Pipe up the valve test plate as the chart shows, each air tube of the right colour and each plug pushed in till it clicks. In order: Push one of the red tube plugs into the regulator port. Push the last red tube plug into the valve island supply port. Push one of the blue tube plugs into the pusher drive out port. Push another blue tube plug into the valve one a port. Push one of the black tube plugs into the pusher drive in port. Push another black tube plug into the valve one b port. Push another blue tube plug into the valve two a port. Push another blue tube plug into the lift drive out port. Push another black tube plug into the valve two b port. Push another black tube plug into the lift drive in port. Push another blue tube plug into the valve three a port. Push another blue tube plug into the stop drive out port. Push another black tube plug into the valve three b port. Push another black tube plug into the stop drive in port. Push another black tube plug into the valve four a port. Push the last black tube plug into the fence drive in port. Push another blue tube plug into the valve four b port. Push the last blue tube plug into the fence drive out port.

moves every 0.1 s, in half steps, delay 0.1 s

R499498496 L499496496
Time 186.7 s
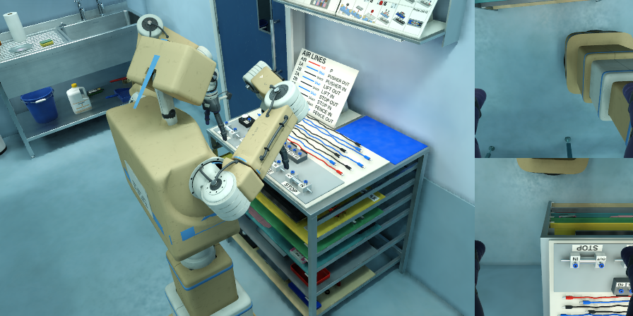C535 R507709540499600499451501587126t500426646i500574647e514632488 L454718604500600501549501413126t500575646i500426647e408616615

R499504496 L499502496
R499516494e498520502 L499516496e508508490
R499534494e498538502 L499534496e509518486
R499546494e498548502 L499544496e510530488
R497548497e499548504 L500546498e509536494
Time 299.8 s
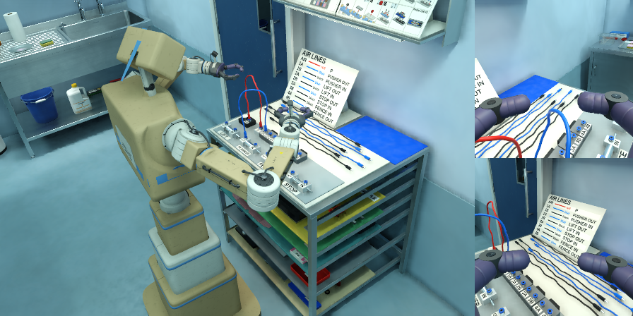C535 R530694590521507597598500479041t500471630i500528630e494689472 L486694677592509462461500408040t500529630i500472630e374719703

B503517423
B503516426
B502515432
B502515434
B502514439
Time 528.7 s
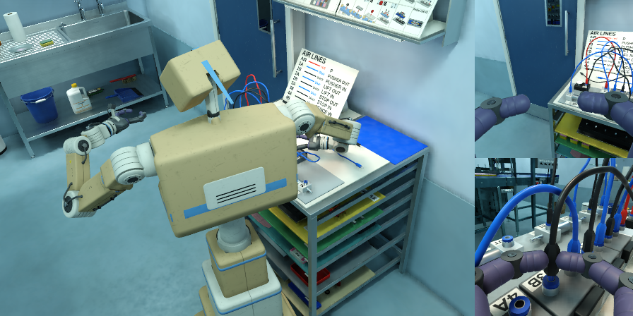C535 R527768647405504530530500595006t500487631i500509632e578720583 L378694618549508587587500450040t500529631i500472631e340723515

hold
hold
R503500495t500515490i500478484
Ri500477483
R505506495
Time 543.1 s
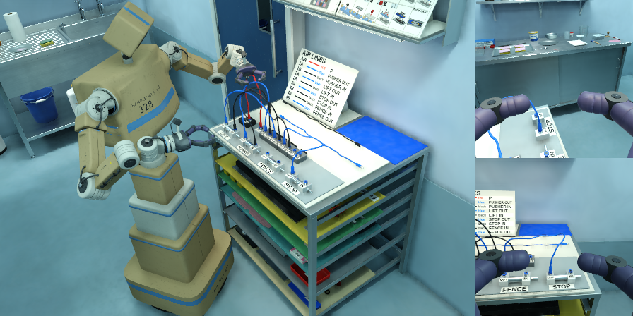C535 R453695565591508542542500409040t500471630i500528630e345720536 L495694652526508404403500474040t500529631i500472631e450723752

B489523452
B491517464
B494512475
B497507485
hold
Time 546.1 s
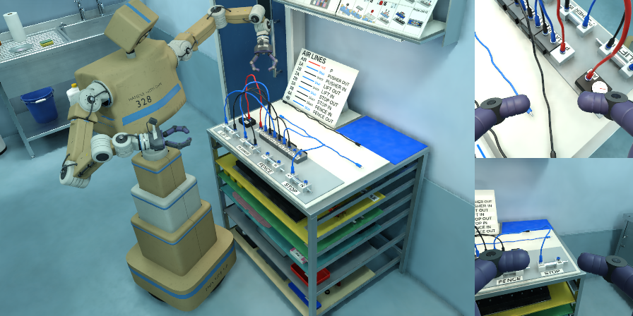C535 R436695564596508526526500403040t500471630i500528630e324720554 L509724739495577437400500508040t500528631i500472631e456661783

L508584582552494496500
L509596570556496496500
L507600552556498496500
L503604530552500496500
L499606515546500496500
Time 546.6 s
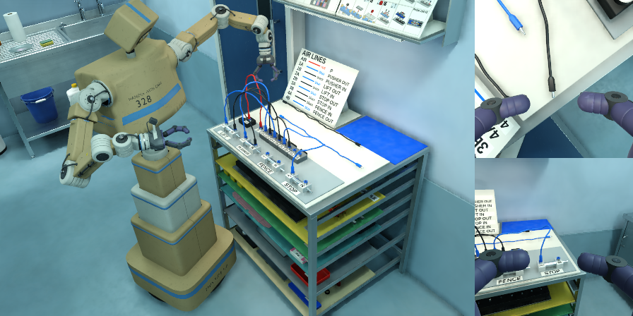C535 R436695564596508526526500403040t500471630i500528630e324720554 L512750759498598478400500506040t500528631i500472631e460659779

L497598505532500495500
L496588501518500496500
L498566502507500496500
L498546502505500497500
L498524502
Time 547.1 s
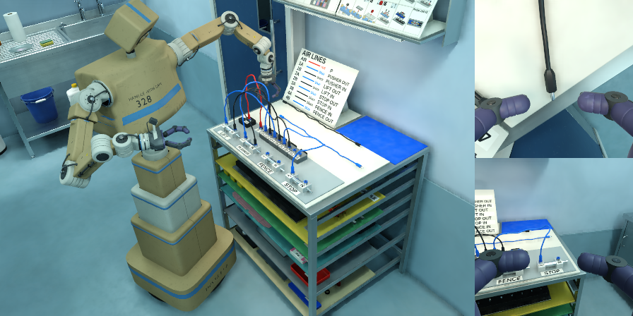C535 R436695564596508526526500403040t500471630i500528630e324720554 L512773761500600499400500506040t500528631i500472631e469666771

hold
hold
hold
hold
hold
hold
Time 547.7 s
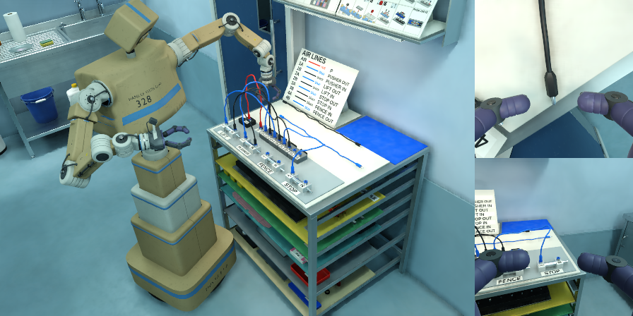C535 R436695564596508526526500403040t500471630i500528630e324720554 L512776761501600500400501506040t500528631i500472631e470667770

L496494501
hold
hold
hold
L500516502500492500500t500493499i500505500
L503536503500484500500
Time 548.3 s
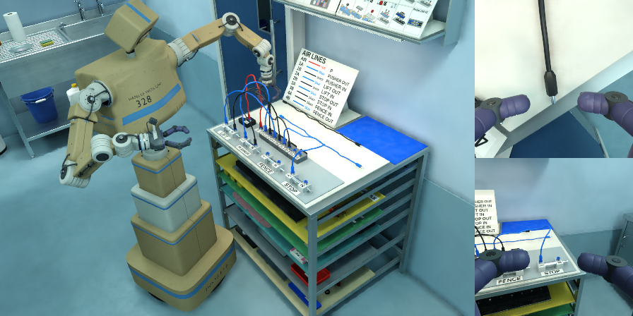C535 R436695564596508526526500403040t500471630i500528630e324720554 L512775761501600500400501506040t500528631i500472631e470667770

L501538504t500494500i500505500
L498528500i500505500
L498524498i500504500
L498520498t500504500i500501500e511506483
L496512501t500500498i500505498e512498479
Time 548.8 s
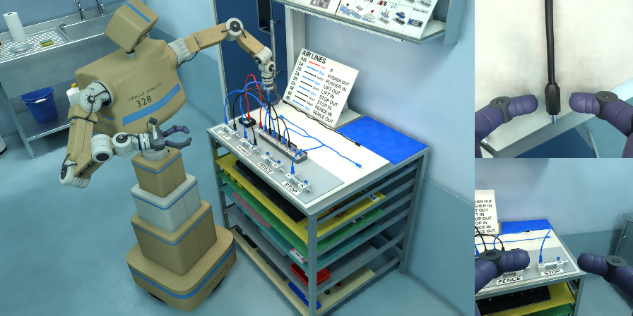C535 R436695564596508526526500403040t500471630i500528630e324720554 L513785762500600500400500499026t500521630i500479630e473673766

L496506501t500498500i500501500e510496481
Lt500496499i500505498e506494488
Lt500500501i500499501
Lt500499499i500503499
Lt500496501i500503502
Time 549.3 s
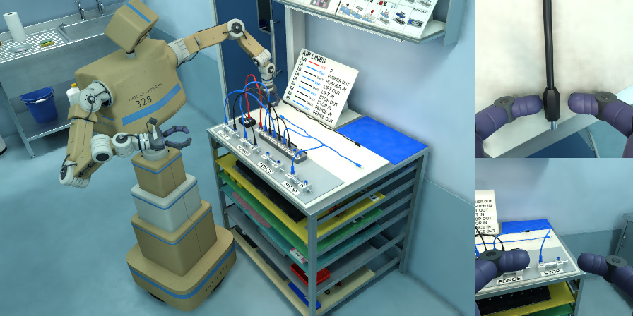C535 R436695564596508526526500403040t500471630i500528630e324720554 L513787762500600500400500499022t500520629i500482630e475672763

Li500504501
Lt500496501i500504501
Lt500496500i500505500
Li500505500
Lt500499500i500500501
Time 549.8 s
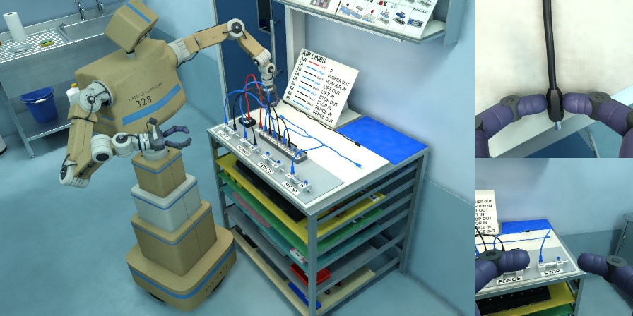C535 R436695564596508526526500403040t500471630i500528630e324720554 L513787762500600500400500499011t500515630i500487631e475672763

Lt500499498i500505497
Lt500495496i500510494
Lt500492495i500514491
Li500512493
Lt500491496i500512494
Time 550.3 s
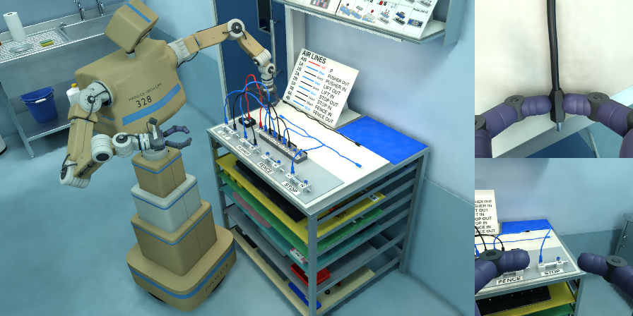C535 R436695564596508526526500403040t500471630i500528630e324720554 L513787762500600500400500499006t500514629i500491628e475672763

Li500511496
Lt500491496
Li500511495
hold
hold
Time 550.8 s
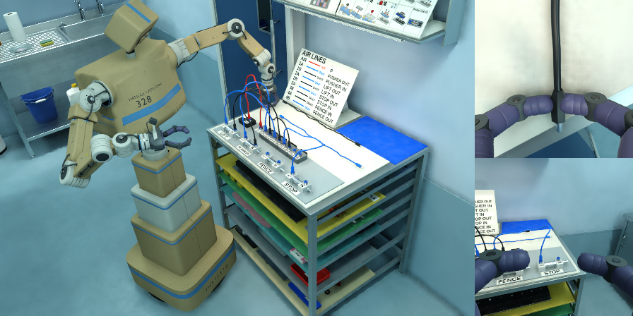C535 R436695564596508526526500403040t500471630i500528630e324720554 L513787762500600500400500499003t500512629i500492629e475672763

hold
hold
hold
hold
hold
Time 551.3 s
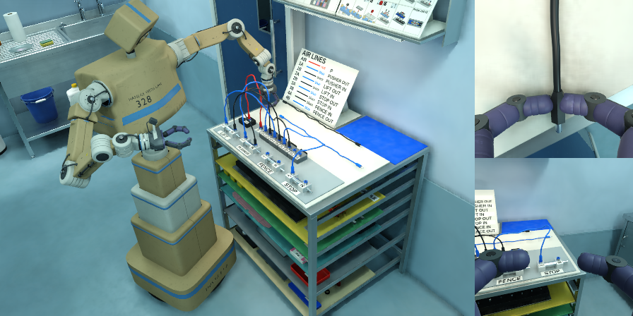C535 R436695564596508526526500403040t500471630i500528630e324720554 L513787762500600500400500499003t500512629i500492629e475672763

hold
hold
hold
hold
hold
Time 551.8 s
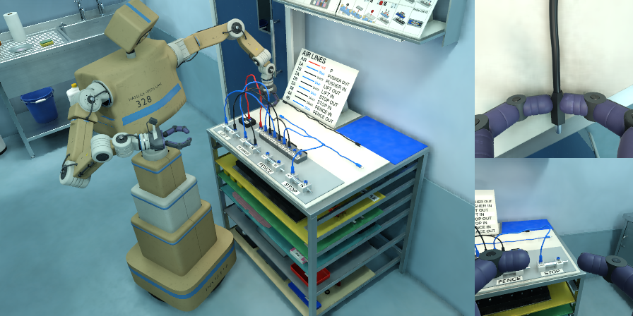C535 R436695564596508526526500403040t500471630i500528630e324720554 L513787762500600500400500499003t500512629i500492629e475672763

hold
hold
hold
hold
hold
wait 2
